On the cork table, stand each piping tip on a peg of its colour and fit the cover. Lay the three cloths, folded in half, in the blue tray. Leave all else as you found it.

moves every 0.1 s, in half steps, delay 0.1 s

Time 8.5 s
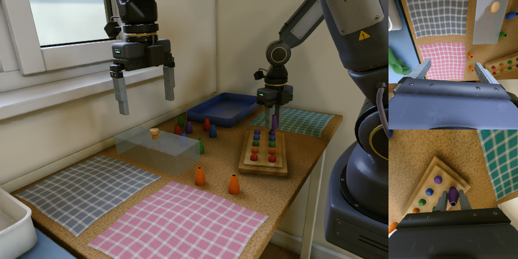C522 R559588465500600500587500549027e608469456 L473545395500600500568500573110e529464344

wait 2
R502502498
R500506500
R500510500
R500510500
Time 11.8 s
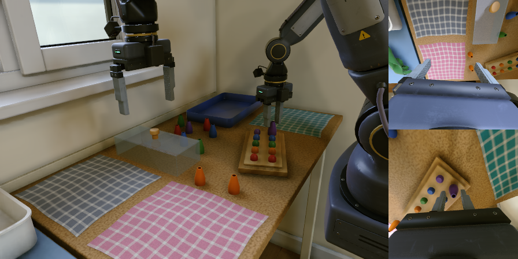C522 R559585465500600500587500550036e610468455 L473545395500600500568500573110e529464344

R453466519500504500500
R433488526500504500506
R418502529500504500500
R414506529500504500500
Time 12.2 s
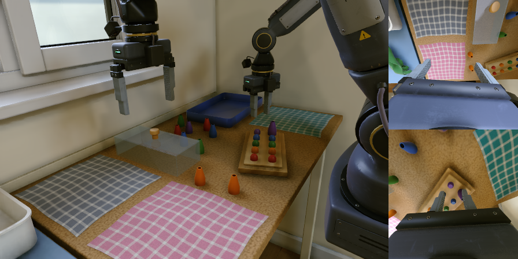C522 R547579469500600500588500548042e608469455 L473545395500600500568500573110e529464344

R412504530502506500500
R412502530502506502504
R412500530
R416502529500504502500
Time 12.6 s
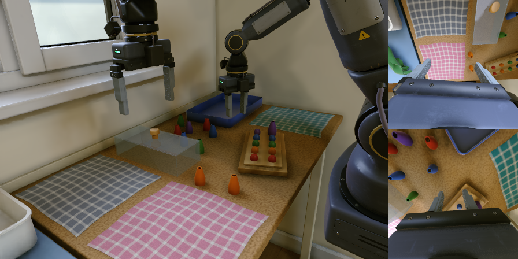C522 R529580476500600500590500545046e594478457 L473545395500600500568500573110e529464344

R423510526500504500500
R432524522500504500500
R454548515
R478568506
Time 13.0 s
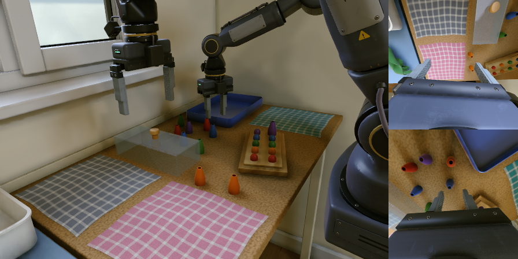C522 R513583481501600500591500542046e582491458 L473545395500600500568500573110e529464344

R496574499502500502500
R502566498
R504550499
R502532500
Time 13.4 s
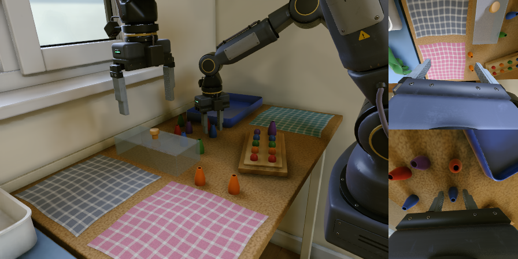C522 R511598481500600500591500542046e577500459 L473545395500600500568500573110e529464344

R502516498
hold
hold
R502498500500500500496
hold
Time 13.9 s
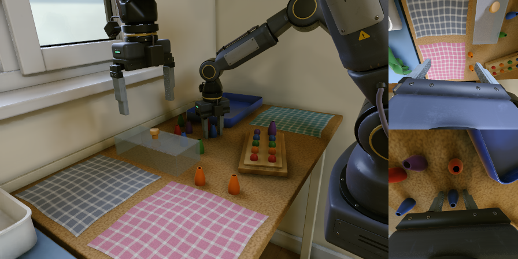C522 R512601481500600500591500542046e576502460 L473545395500600500568500573110e529464344

hold
hold
R502498498500500500496
hold
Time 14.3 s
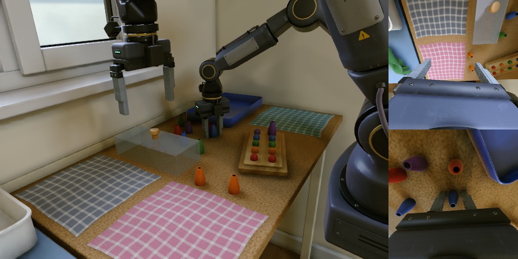C522 R511601481500600500591500542042e576502460 L473545395500600500568500573110e529464344

R502498498500500500496
hold
R502498500500500500496
hold
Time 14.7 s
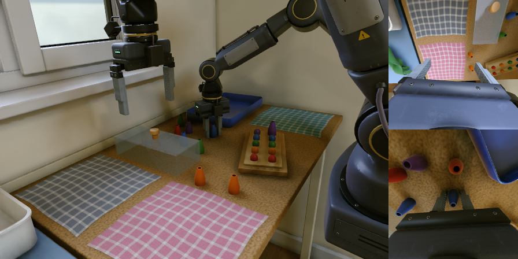C522 R511601481500600500591500542035e576502460 L473545395500600500568500573110e529464344

R502500500500500500496
hold
R504500499500500500496
hold
hold
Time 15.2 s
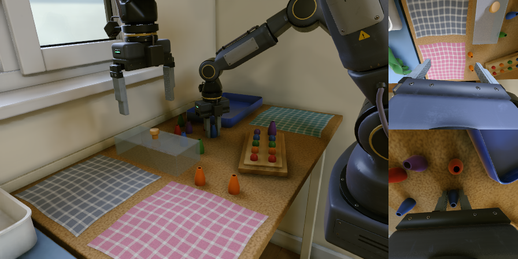C522 R511601481500600500591500542028e576502460 L473545395500600500568500573110e529464344

R502500500
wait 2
R502486498
R504470499
R502450498
R502438500
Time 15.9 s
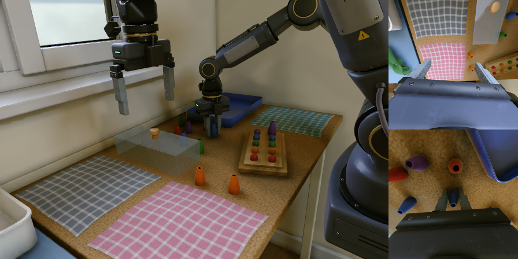C522 R512598481500600500591500542028e577501459 L473545395500600500568500573110e529464344

R502424498e520470500
R507416495
R521426488
R538448475500498500500
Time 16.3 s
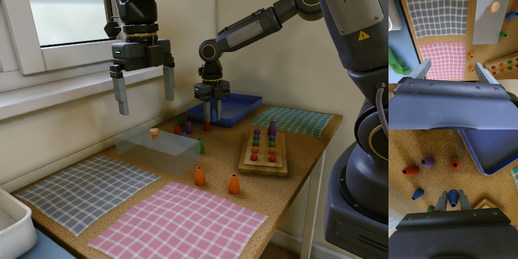C522 R512586480500600500591500542028e581493459 L473545395500600500568500573110e529464344

R559470464500496500500
R575486455500496500500
R582496450500496500500
R582498452500496500500
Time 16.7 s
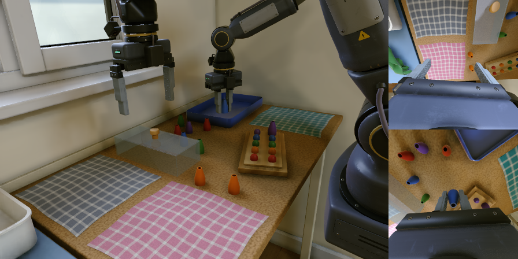C522 R521577475500600501590500544028e590481456 L473545395500600500568500573110e529464344

R581500454498496500500
R581500454498496500500
R579500456500494500500
R579502456
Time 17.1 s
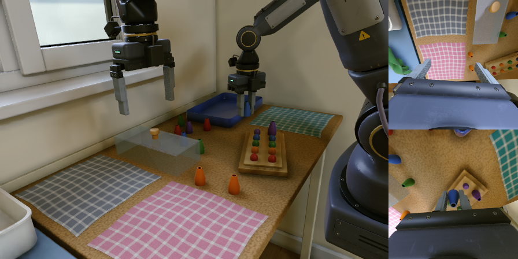C522 R539577464499600500589501546028e602471453 L473545395500600500568500573110e529464344

R574510461500496498500
R564522467498496498500
R543536479
R521544490
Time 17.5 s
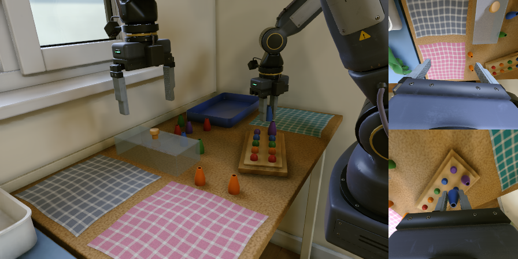C522 R554579456500600500587500550028e610465450 L473545395500600500568500573110e529464344

R507542495
R503532497
R502518498
hold
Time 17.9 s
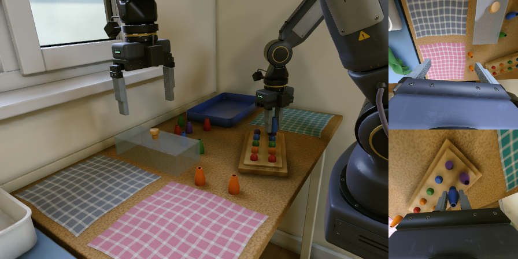C522 R556587454500600500587500550028e606468451 L473545395500600500568500573110e529464344

hold
hold
R502502498
R500508498
R498512498
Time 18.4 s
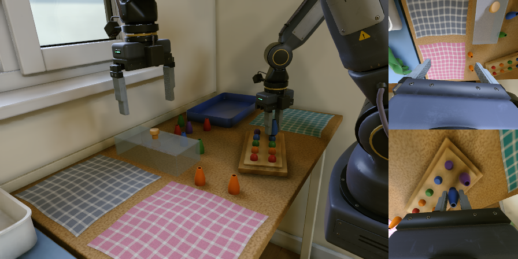C522 R556589454500600500587500550028e605468451 L473545395500600500568500573110e529464344

R498510500
R500510500
R502510500
R504510501
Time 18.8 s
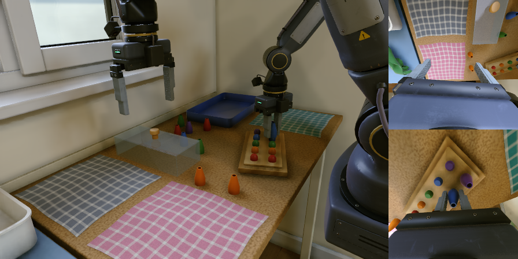C522 R556591454500600500587500550028e603469451 L473545395500600500568500573110e529464344

R502508498
R500508498
R500506498
R502504500
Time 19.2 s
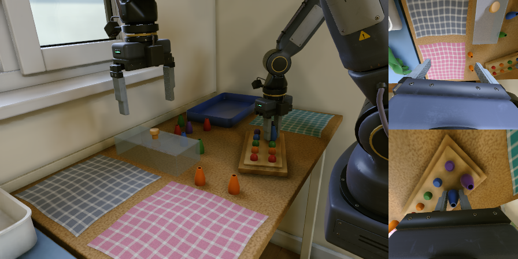C522 R556593454500600500587500550028e601470451 L473545395500600500568500573110e529464344

R502504498
hold
R502502498
R502500500
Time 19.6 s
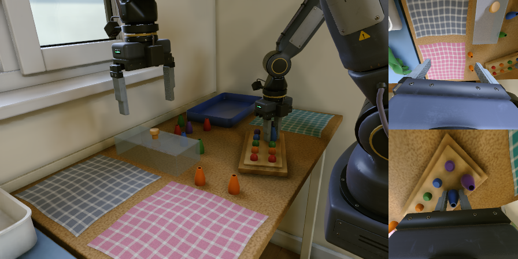C522 R556594454500600500587500550028e600471452 L473545395500600500568500573110e529464344

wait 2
R502498500500500500514
R502498500500500500508
hold
R502500498
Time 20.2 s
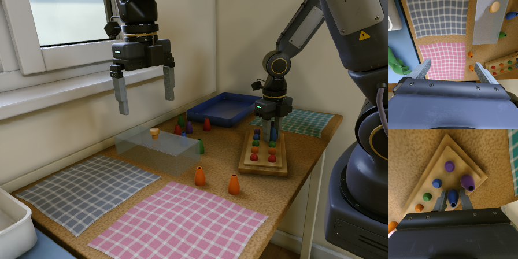C522 R556594454500600500587500550040e600471452 L473545395500600500568500573110e529464344

R502500498500500502496
hold
hold
hold
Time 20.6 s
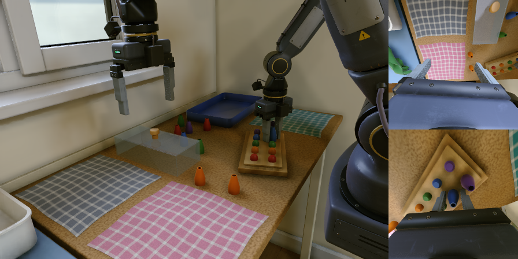C522 R556594454499600500587501550036e600471452 L473545395500600500568500573110e529464344

hold
hold
R502486500
R502472500
R500456498502500500503
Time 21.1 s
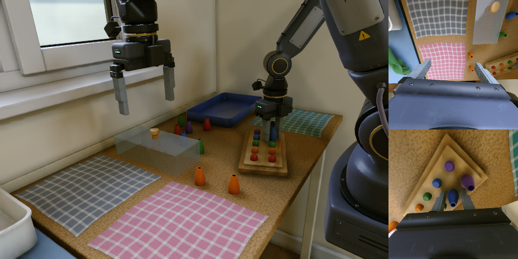C522 R556594454500600500587500550038e601470452 L473545395500600500568500573110e529464344

R500446500500500500503
R490440510500504500503
R477442522500510500503
R455462537500516500497
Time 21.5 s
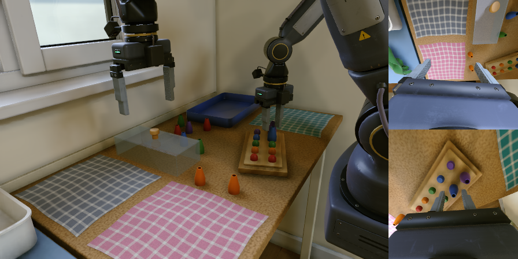C522 R555583455499600500587500549041e608466450 L473545395500600500568500573110e529464344

R438486548500522500500
R431500557500526500500
R430500559500526500504
R429500563500526500500
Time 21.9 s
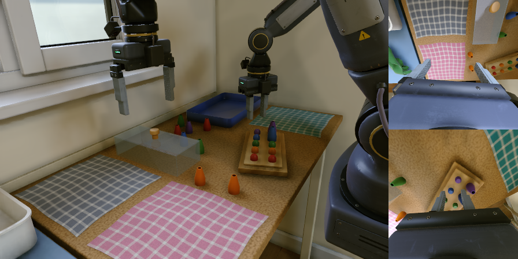C522 R545578462500600500592500538038e603470452 L473545395500600500568500573110e529464344

R426500568502526500506
R426502570502528500500
R428504566500526502500
R428504566500526502500
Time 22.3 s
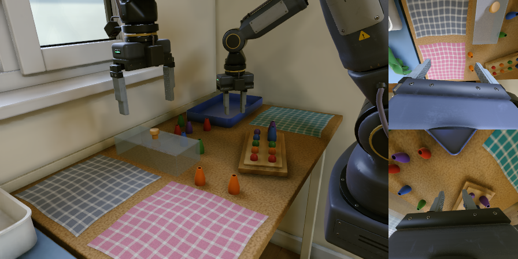C522 R528579478500600500598499517044e591479455 L473545395500600500568500573110e529464344

R429506564502526500500
R432508561502526500500
R439516556502524502500
R461540541502516502500
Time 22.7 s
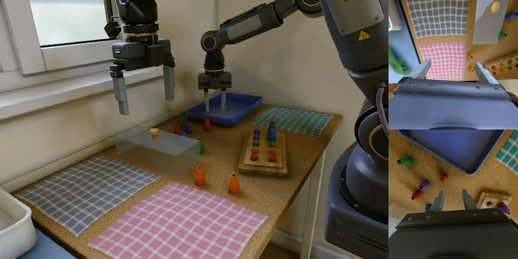C522 R513580491501600500600499498044e579496459 L473545395500600500568500573110e529464344

R483566521
R496576507
R502568502
R502554498
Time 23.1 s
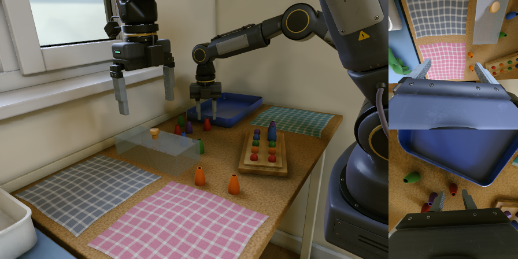C522 R507592497500600500600500491044e573510461 L473545395500600500568500573110e529464344

R503536497
R502518498
hold
hold
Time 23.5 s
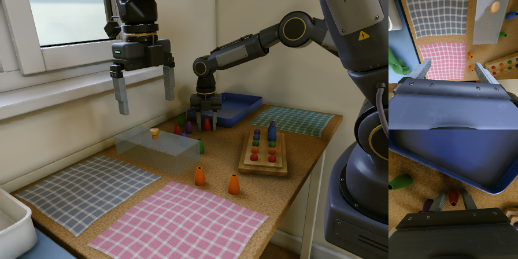C522 R507601496500600501600500491044e572514462 L473545395500600500568500573110e529464344

hold
R502498498500502500496
hold
hold
R502498498500500502496
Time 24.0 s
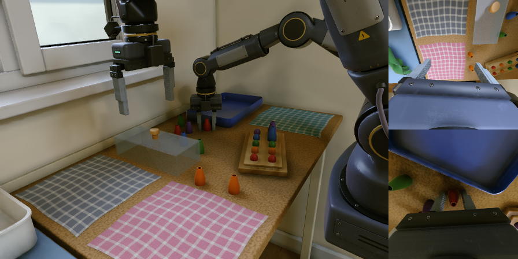C522 R507601496500600501600500491040e572514462 L473545395500600500568500573110e529464344

hold
R504498501500500500496
hold
R502498500500500500496
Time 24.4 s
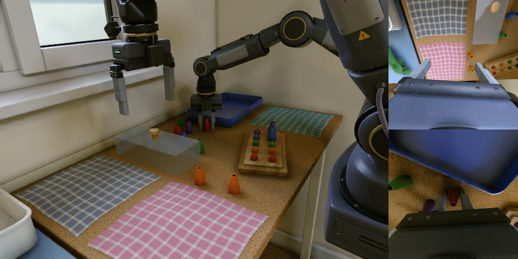C522 R507601496500600500600500491032e572514462 L473545395500600500568500573110e529464344

R502498498
R502498498500500500496
hold
R502498500500500500496
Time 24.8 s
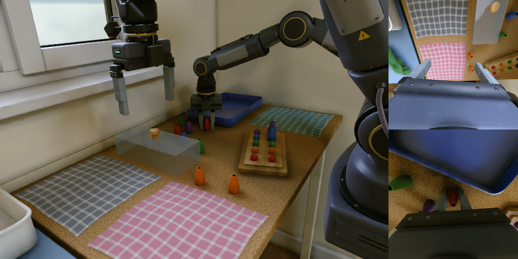C522 R507601496500600500600500491028e572514462 L473545395500600500568500573110e529464344

hold
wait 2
R502486498
R502472498
R500456500
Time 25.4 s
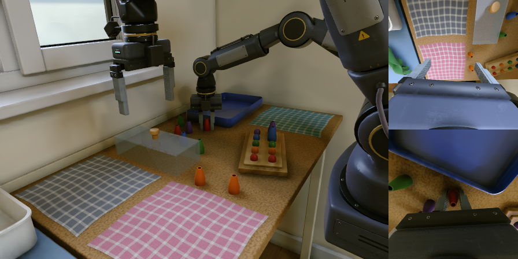C522 R507600496500600500600500491028e572514462 L473545395500600500568500573110e529464344

R502444502
R502426500
R505414495500498500500
R513424476500494500500
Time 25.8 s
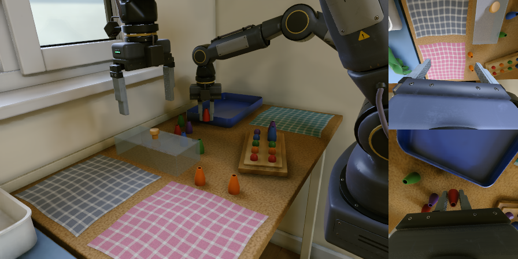C522 R507589497500600500600500491028e574509461 L473545395500600500568500573110e529464344

R526452454500488500500e529434488
R537474432500484500500
R546486420500482500500
R549494414498480500500
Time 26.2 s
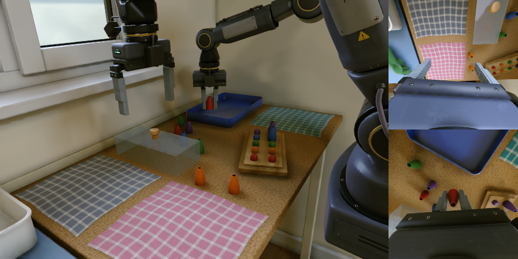C522 R511578488499600501600501498028e580494458 L473545395500600500568500573110e529464344

R547496414498480500500
R546498412498480500500
R546498412500480500500
R548500412500480500500
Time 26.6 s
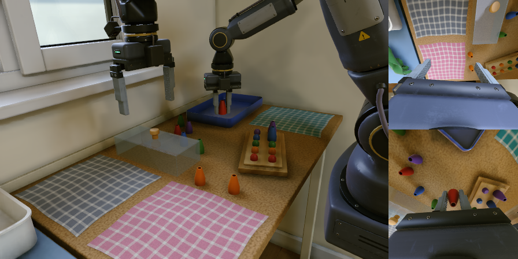C522 R520577471499600500599501512028e587481452 L473545395500600500568500573110e529464344

R549500414500482498500
R549500416498482498500
R548498418500480500500
R549500416500480500500
